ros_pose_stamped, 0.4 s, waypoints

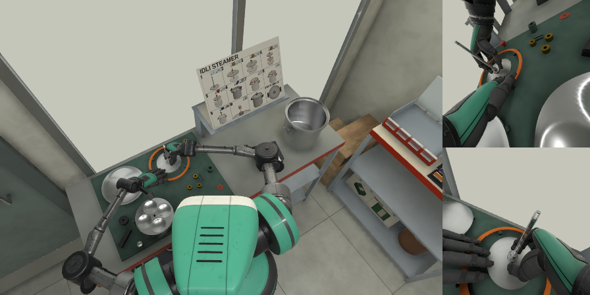R 621 -51 33, -1 35 -94, 100 2 -1, 28, tips 15 26 125, 24 68 126, 6 68 125, -10 40 62, -22 40 56. L 528 82 8, -4 7 -100, -50 87 8, 28, tips 56 -104 74, 26 -141 100, 4 -154 101, -17 -145 98, -40 -121 88. Base. Camera -116 91 1252, 46 -28 -84, -52 -86 0
right_pose: {position: {x: 0.6215, y: -0.0514, z: 0.0329}, orientation: {x: -0.691, y: -0.701, z: -0.122, w: 0.128}}
right_gripper: {position: 0.0277}
right_thumb: {thumb_x: 0.0150, thumb_y: 0.0255, thumb_z: 0.1245}
right_index: {index_x: 0.0241, index_y: 0.0680, index_z: 0.1256}
right_middle: {middle_x: 0.0061, middle_y: 0.0684, middle_z: 0.1252}
right_ring: {ring_x: -0.0100, ring_y: 0.0404, ring_z: 0.0619}
right_little: {little_x: -0.0215, little_y: 0.0399, little_z: 0.0565}
left_pose: {position: {x: 0.5279, y: 0.0823, z: 0.0084}, orientation: {x: 0.257, y: -0.966, z: -0.037, w: 0.010}}
left_gripper: {position: 0.0284}
left_thumb: {thumb_x: 0.0556, thumb_y: -0.1041, thumb_z: 0.0739}
left_index: {index_x: 0.0264, index_y: -0.1413, index_z: 0.0998}
left_middle: {middle_x: 0.0041, middle_y: -0.1536, middle_z: 0.1014}
left_ring: {ring_x: -0.0174, ring_y: -0.1447, ring_z: 0.0976}
left_little: {little_x: -0.0397, little_y: -0.1211, little_z: 0.0877}
base: {forward: 0.0000, left: 0.0000, turn_left: 0.000}

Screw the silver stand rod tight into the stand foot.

right_pose: {position: {x: 0.6234, y: -0.0525, z: 0.0344}, orientation: {x: -0.465, y: -0.866, z: -0.084, w: 0.162}}
right_thumb: {thumb_x: 0.0152, thumb_y: 0.0257, thumb_z: 0.1246}
right_index: {index_x: 0.0240, index_y: 0.0681, index_z: 0.1258}
right_middle: {middle_x: 0.0062, middle_y: 0.0677, middle_z: 0.1254}
right_ring: {ring_x: -0.0100, ring_y: 0.0403, ring_z: 0.0649}
right_little: {little_x: -0.0216, little_y: 0.0398, little_z: 0.0585}
left_pose: {position: {x: 0.5282, y: 0.0831, z: 0.0070}, orientation: {x: 0.256, y: -0.966, z: -0.041, w: 0.012}}
left_gripper: {position: 0.0269}
left_thumb: {thumb_x: 0.0557, thumb_y: -0.1040, thumb_z: 0.0739}
left_index: {index_x: 0.0271, index_y: -0.1435, index_z: 0.0969}
left_middle: {middle_x: 0.0053, middle_y: -0.1502, middle_z: 0.1050}
left_ring: {ring_x: -0.0178, ring_y: -0.1445, ring_z: 0.0983}
left_little: {little_x: -0.0402, little_y: -0.1229, little_z: 0.0850}
